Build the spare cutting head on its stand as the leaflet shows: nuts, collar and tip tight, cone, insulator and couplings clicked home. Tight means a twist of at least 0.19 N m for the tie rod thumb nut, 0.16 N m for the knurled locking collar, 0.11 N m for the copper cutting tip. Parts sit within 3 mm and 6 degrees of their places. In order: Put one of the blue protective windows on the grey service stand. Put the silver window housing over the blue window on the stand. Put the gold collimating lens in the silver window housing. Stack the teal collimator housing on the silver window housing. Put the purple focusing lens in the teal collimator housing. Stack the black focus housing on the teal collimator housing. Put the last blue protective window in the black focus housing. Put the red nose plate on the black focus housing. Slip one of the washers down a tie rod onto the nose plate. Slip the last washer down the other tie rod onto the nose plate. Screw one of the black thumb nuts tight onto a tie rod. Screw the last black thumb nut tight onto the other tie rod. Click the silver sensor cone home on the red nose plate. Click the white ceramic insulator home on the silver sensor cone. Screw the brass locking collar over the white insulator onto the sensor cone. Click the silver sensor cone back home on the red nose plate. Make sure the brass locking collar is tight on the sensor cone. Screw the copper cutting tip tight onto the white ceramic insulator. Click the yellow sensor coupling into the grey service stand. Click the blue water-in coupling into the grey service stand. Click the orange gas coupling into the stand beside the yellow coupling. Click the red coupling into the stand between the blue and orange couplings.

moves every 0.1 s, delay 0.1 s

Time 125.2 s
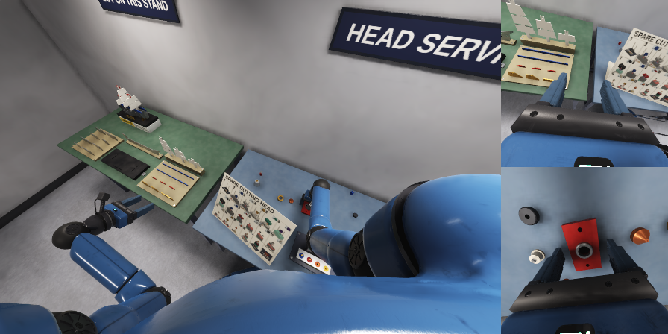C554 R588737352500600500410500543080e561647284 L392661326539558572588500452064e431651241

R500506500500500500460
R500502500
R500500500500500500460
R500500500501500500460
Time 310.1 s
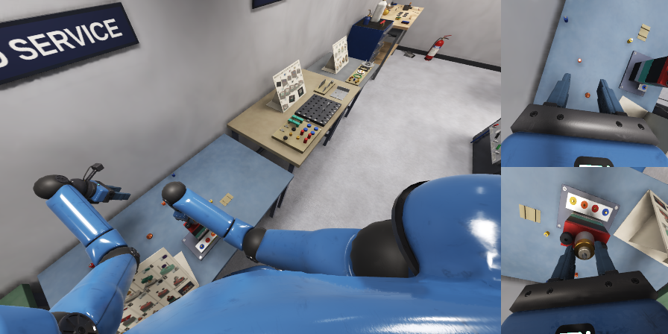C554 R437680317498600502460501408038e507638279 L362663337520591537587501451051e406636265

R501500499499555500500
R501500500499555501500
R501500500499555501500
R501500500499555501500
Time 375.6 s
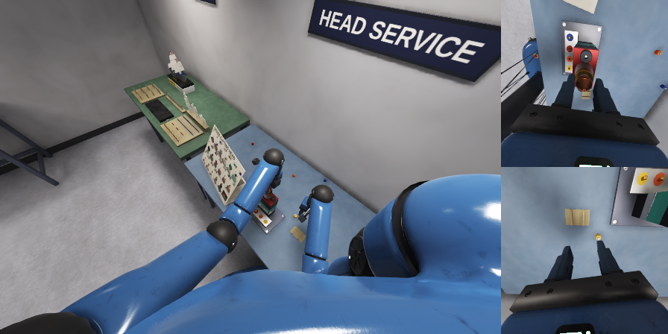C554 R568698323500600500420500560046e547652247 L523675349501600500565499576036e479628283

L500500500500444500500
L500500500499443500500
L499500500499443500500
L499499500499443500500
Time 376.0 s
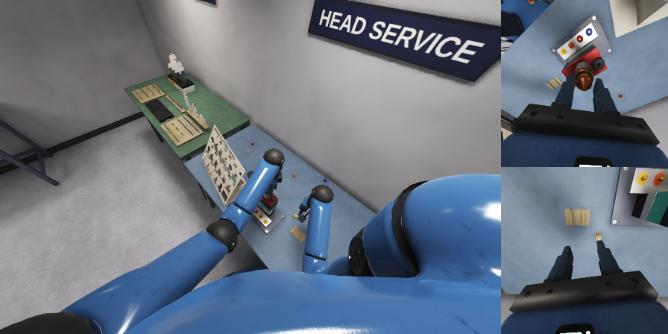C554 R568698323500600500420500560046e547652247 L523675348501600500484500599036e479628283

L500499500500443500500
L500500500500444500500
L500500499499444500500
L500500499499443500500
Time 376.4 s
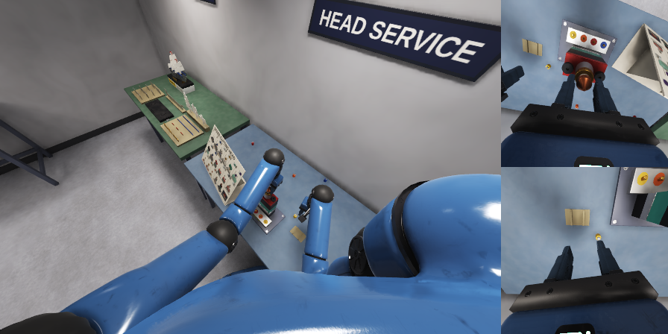C554 R568698323500600500420500560046e547652247 L523675348500600500414500551036e479628283

L500499500500443500500
L500500500500443500500
L500500500500449500497
L500500500500470500500
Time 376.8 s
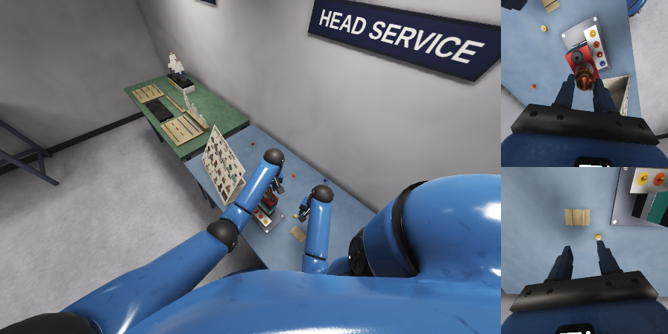C554 R568698323500600500420500560046e547652247 L523675348500600500408500460036e479628283

hold
hold
L500499500500500500497
hold
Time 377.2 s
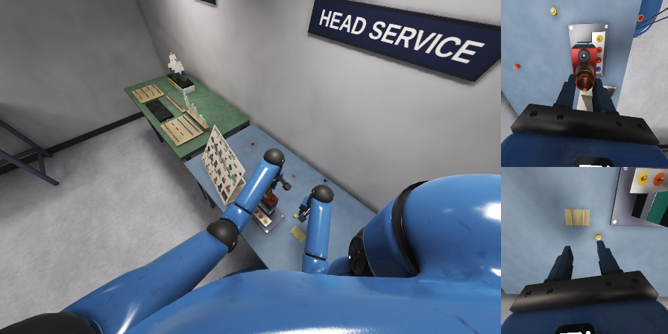C554 R568698323500600500420500560046e547652247 L523675349500600500412500452030e479628283

L500500500500500500497
hold
L500500500500500499497
hold
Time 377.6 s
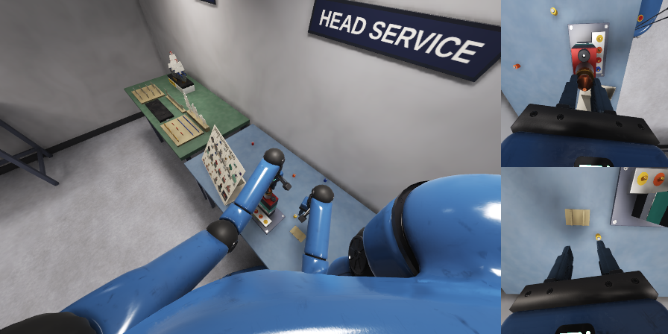C554 R568698323500600500420500560046e547652247 L523675349501600500412501452027e479628283

L500500500500506500500
L500500500500526500500
L500500500501545500500
L500500500501553500500
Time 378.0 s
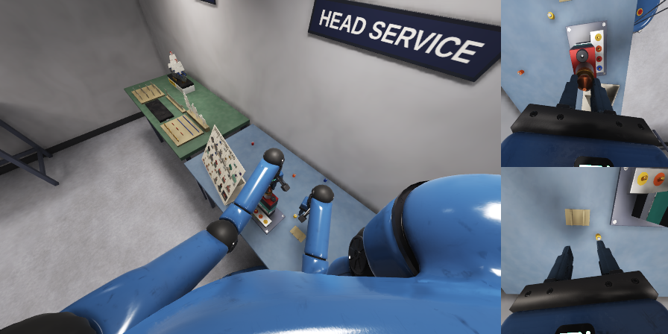C554 R568698323500600500420500560046e547652247 L523675349501600500403501478027e479628283

L500500500500555500500
L500500500500555500500
L500500500501549500500
L500500500501529500500
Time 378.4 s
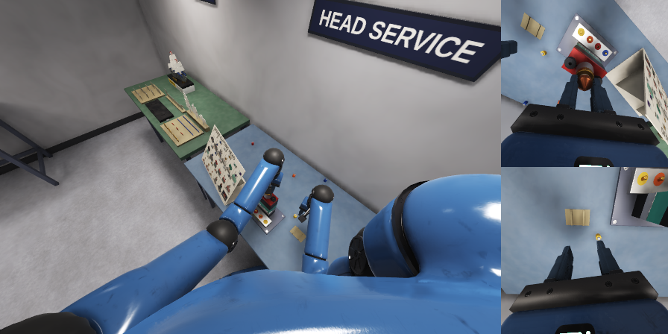C554 R568698323500600500420500560046e547652247 L523675349501600500418501557027e479628283

L499500500500510500500
hold
hold
L500500500500518501494
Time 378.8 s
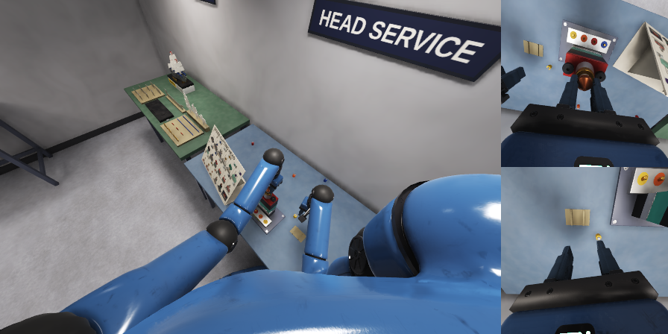C554 R568698323500600500420500560046e547652247 L523675349501600500429501570027e478628283

L500500500501537501500
L499500500501543500500
L499500500500542500500
L499500500500532500500
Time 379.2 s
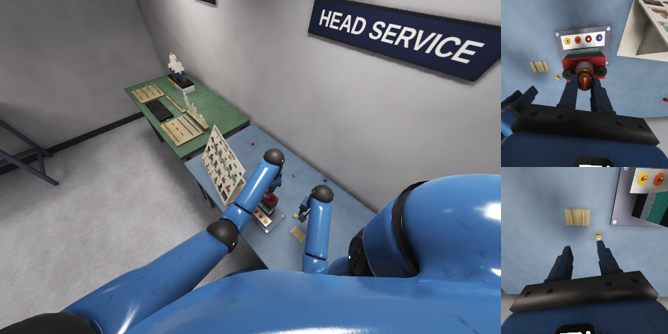C554 R568698323500600500420500560046e547652247 L523675348501600500473500596027e479628283

L499500500500521500500
L499500500500516500500
L499500500500496500500
L499500500500490500500
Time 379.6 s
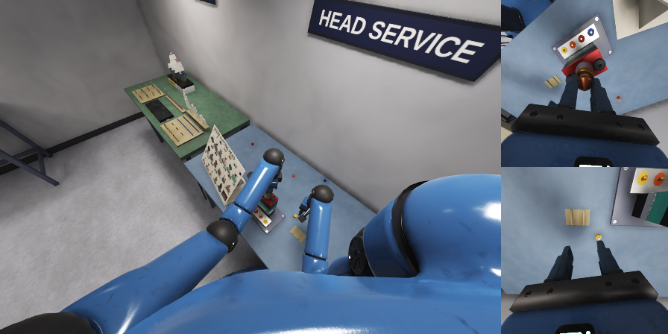C554 R568698323500600500420500560046e547652247 L523675348501600500502500600027e478628283

L500500500
hold
hold
L500500500500513500500
L500500500500527500500
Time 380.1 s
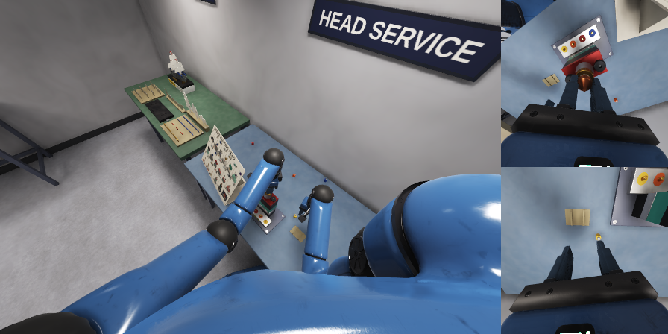C554 R568698323500600500420500560046e547652247 L523675348501600500498500600027e479628283

L500500500501532500500
L500500500501532500500
L500500500500532500500
L500500500500530500500
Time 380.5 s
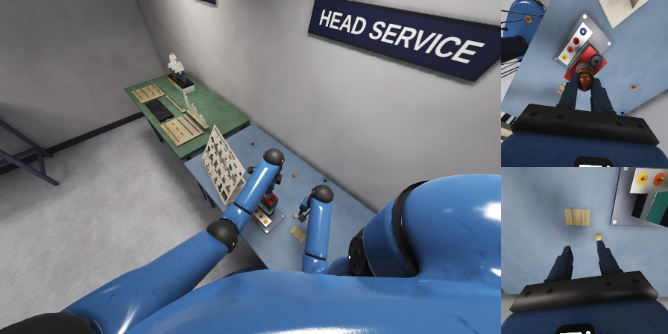C554 R568698323500600500420500560046e547652247 L523675348501600500543500590028e479628283

L500499500500519500500
L500499500500507500510
L500499500500501500509
hold
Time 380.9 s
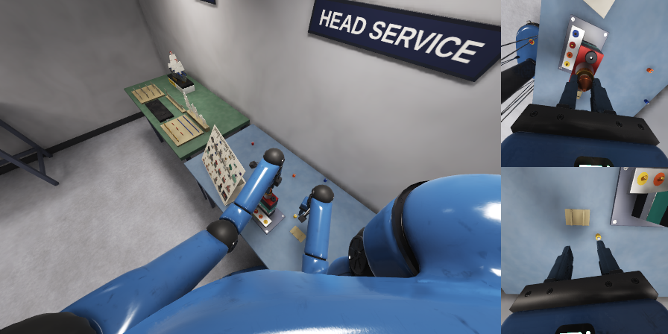C554 R568698323500600500420500560046e547652247 L523675348500600500562500578027e479628283

hold
hold
hold
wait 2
R505496503 L496486502
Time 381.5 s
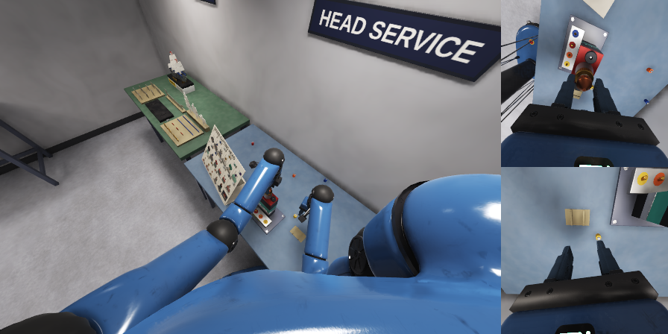C554 R568698323500600500420500560046e547652247 L523675348500600500562500578037e479628283

R511494507 L489474506500499500500
R518500514500499500500 L472478515500496499500
R522509518499495501500 L454489523500493500500
R517511515496483502500 L444496526500491500500
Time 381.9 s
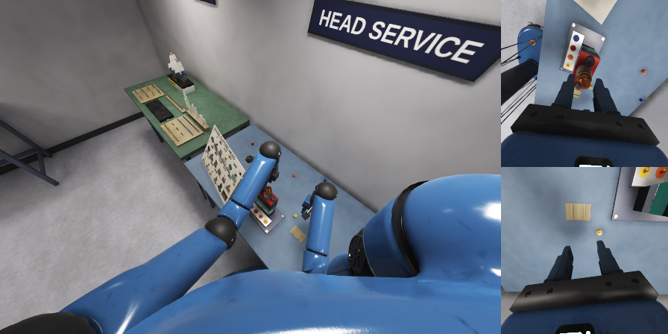C553 R574698327499600500419500559046e549652255 L514667353501600500559499581037e473628287

R509509509493471503500 L441501524500490500500
R505508505492466502500 L440504519500489500500
R504508503491465502500 L439505513500488501500
R503507502491465501500 L439507507500488501500
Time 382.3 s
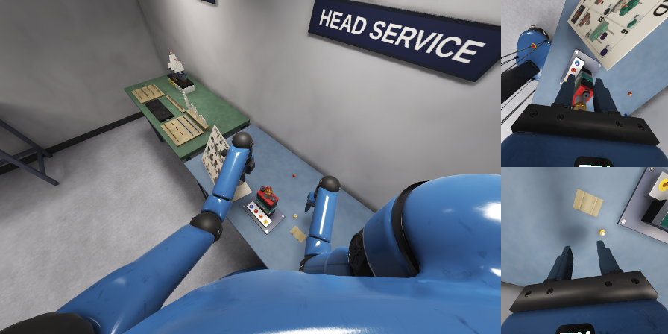C554 R579703330498599488402500519046e553652264 L488668363501600500545499589037e462629289

R503506501491465499497 L439510502500487500500
R502506501491465498497 L440512495500486500500
R502506502491466497500 L441513488500486501500
R502507502492466496500 L444514480500486501500
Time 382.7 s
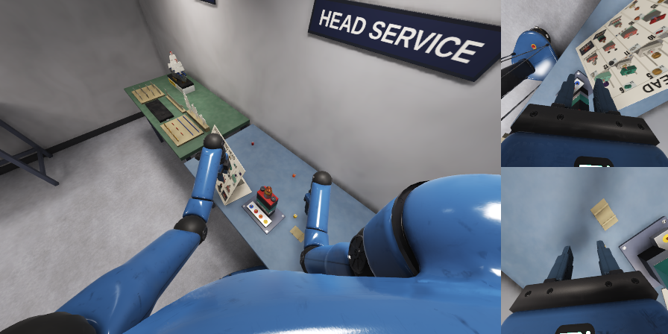C554 R580706332509596475406500465046e553651269 L461672363501600500526500597037e450635285

R502506503493465495500 L448516471500486501500
R502506502493465493500 L454516463500486500500
R502506502494465493500 L459516456500486500500
R501505503495465492500 L465517451500486501500
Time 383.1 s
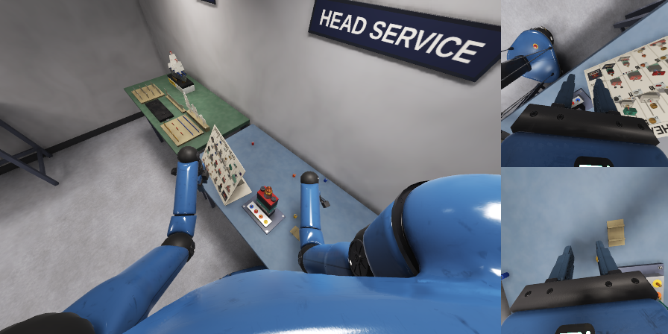C554 R581709333532591475437500422043e551651268 L438679349501600501504499600037e442644269

R500505504496465491500 L472517447499487501500
R499506505498465491500 L478516444499487500500
R499506506499466491500 L482516443500488500500
R498506506500466491500 L487516441500489501500
